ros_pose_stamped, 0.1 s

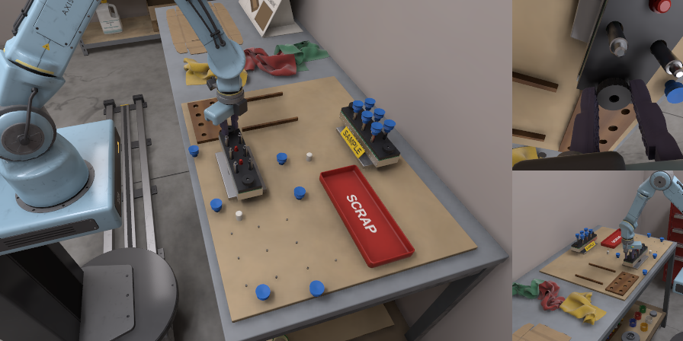R 496 96 97, 1 0 -100, -84 -55 0, 27. Base. Camera 368 -617 683, 18 66 -73, 96 -27 -2
pose: {position: {x: 0.4961, y: 0.0959, z: 0.0972}, orientation: {x: 0.880, y: -0.475, z: 0.003, w: 0.001}}
gripper: {position: 0.0266}
base: {forward: 0.0000, left: 0.0000, turn_left: 0.000}

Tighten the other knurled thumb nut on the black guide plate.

pose: {position: {x: 0.4964, y: 0.0907, z: 0.0962}, orientation: {x: 0.730, y: -0.684, z: 0.000, w: -0.002}}
gripper: {position: 0.0171}
base: {forward: 0.0000, left: -0.0002, turn_left: 0.000}
